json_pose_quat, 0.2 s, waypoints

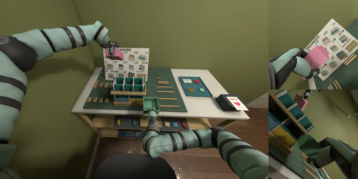R 403 -91 900, 70 -11 -70, 69 -12 71, 9, tips 13 28 103, 18 50 104, 3 51 103. L 687 169 1123, 9 1 -100, -100 0 -9, 10, tips 13 -27 104, 18 -49 104, 4 -50 103. Base. Camera 119 3 1414, 68 3 -73, 4 -100 0
{"right": {"position": [0.403, -0.091, 0.900], "rotation": [0.294, 0.704, 0.595, 0.252], "gripper": 0.009, "thumb": [0.013, 0.028, 0.103], "index": [0.018, 0.050, 0.104], "middle": [0.003, 0.051, 0.103]}, "left": {"position": [0.687, 0.169, 1.123], "rotation": [0.034, -0.707, 0.706, -0.030], "gripper": 0.010, "thumb": [0.013, -0.027, 0.104], "index": [0.018, -0.049, 0.104], "middle": [0.004, -0.050, 0.103]}, "base": [0.000, 0.000, 0.000]}

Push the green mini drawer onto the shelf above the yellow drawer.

{"right": {"position": [0.404, -0.002, 0.900], "rotation": [0.293, 0.702, 0.597, 0.255], "gripper": 0.000, "thumb": [0.014, 0.038, 0.100], "index": [0.018, 0.047, 0.103], "middle": [0.003, 0.049, 0.103]}, "left": {"position": [0.687, 0.168, 1.123], "rotation": [0.032, -0.706, 0.706, -0.028], "gripper": 0.000, "thumb": [0.014, -0.037, 0.101], "index": [0.017, -0.046, 0.104], "middle": [0.004, -0.049, 0.103]}}
